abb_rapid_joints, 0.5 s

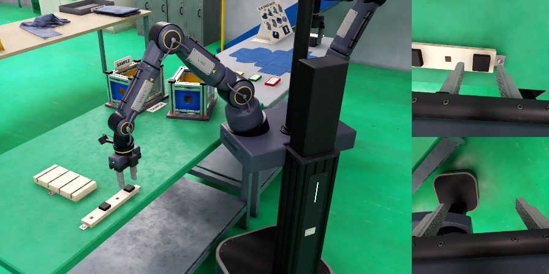R joints -14 -6 -12 106 -22 82 6, 332 -295 352, 0 0 -100, 0 -100 0, 110. L joints 92 29 -8 95 11 37 -70, 6 638 54, 0 0 -100, 58 -82 0, 50. Torso joints 595. Base. Camera -1193 838 888, 81 -33 -49, -38 -92 0
T_ROB_R: MoveAbsJ [-14.4,-6.3,-12.3,105.5,-21.6,82.1,5.5], vmax, fine, tool0;
T_ROB_R: g_MoveTo 110.0;
T_ROB_L: MoveAbsJ [91.7,29.1,-7.9,94.7,11.0,37.2,-70.4], vmax, fine, tool0;
T_ROB_L: g_MoveTo 49.9;
Set_torso [594.7];
Set_base [0.0,0.0,0.0];

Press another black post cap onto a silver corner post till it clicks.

T_ROB_L: MoveAbsJ [91.3,32.3,-7.7,94.7,11.3,33.7,-70.2], vmax, fine, tool0;
Set_base [0.1,0.0,0.0];
